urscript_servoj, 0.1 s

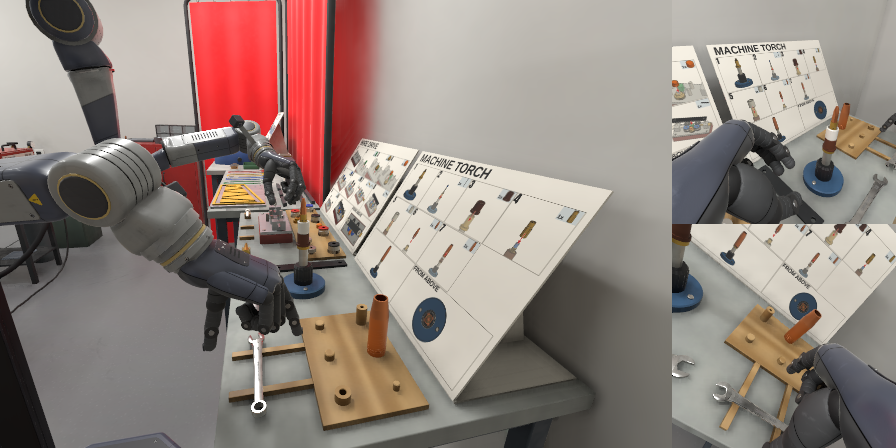R joints 33 -11 -16 108 11 -61 -22, 419 -252 64, 5 0 -100, 100 1 5, 65, tips 15 -8 124, 15 101 125, 7 43 74, -10 40 66, -21 39 59. L joints 16 13 0 88 59 -82 -27, 479 111 151, -12 -66 -74, -90 39 -20, 25, tips 15 -27 124, 23 -67 126, 6 -67 126, -10 -40 66, -21 -40 59. Torso joints 754. Base. Camera 432 -605 328, 23 92 -32, 97 -23 4
servoj([0.5846, -0.1838, -0.2715, 1.8903, 0.1952, -1.0583, -0.3814]) # right
rq_move(82) # right
set_thumb([0.015, -0.008, 0.124]) # right
set_index([0.015, 0.101, 0.125]) # right
set_middle([0.007, 0.043, 0.074]) # right
set_ring([-0.010, 0.040, 0.066]) # right
set_little([-0.021, 0.039, 0.059]) # right
servoj([0.2753, 0.2289, -0.0073, 1.5328, 1.0324, -1.4398, -0.4682]) # left
rq_move(188) # left
set_thumb([0.015, -0.027, 0.124]) # left
set_index([0.023, -0.067, 0.126]) # left
set_middle([0.006, -0.067, 0.126]) # left
set_ring([-0.010, -0.040, 0.066]) # left
set_little([-0.021, -0.040, 0.059]) # left
set_torso([0.754])
set_base([0.000, 0.000, 0.0000])

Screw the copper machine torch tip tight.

servoj([0.5834, -0.1908, -0.2675, 1.8683, 0.1992, -1.0299, -0.3915]) # right
rq_move(74) # right
set_thumb([0.015, -0.010, 0.124]) # right
set_index([0.015, 0.104, 0.124]) # right
set_little([-0.021, 0.040, 0.059]) # right
set_thumb([0.014, -0.026, 0.124]) # left
set_base([0.000, 0.000, -0.0001])
